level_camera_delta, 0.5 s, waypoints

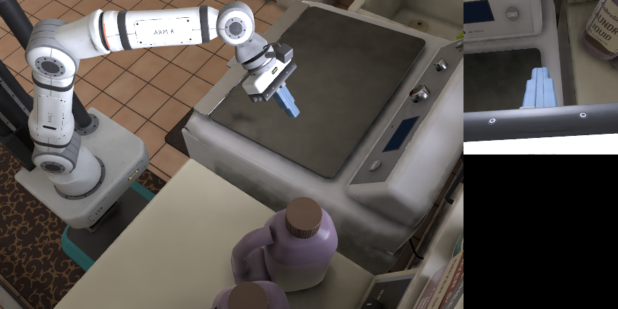R 76 701 533, 49 79 -37, -61 0 -80, 0. Camera 991, -7 85 52, 100 8 0

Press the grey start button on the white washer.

R635596475483500477501
